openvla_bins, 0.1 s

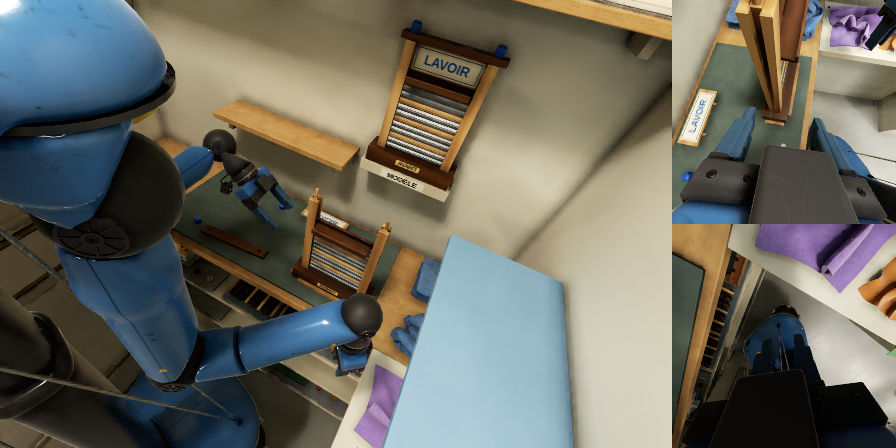R 11 317 706, -16 70 70, 21 72 -67, 26. L -149 -25 826, 56 72 42, -42 68 -60, 71. Base. Camera 1696, 15 -70 -70

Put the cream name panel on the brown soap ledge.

128 128 128 128 128 128 71 126 124 145 125 136 124 192 128 128 128
